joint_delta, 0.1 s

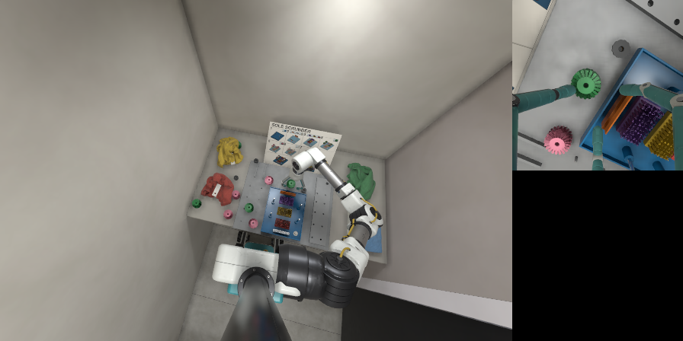R joints 43 36 -58 90 -126 90 47, 484 -137 876, -1 0 -100, -100 6 1, 70, tips 0 -42 199, 36 21 200, -36 21 199. Torso joints 530. Base. Camera 34 2 2031, 40 7 -92, 16 -99 0

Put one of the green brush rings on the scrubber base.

R506491500470497489482499t500500500i500500500m500500500 B500500500
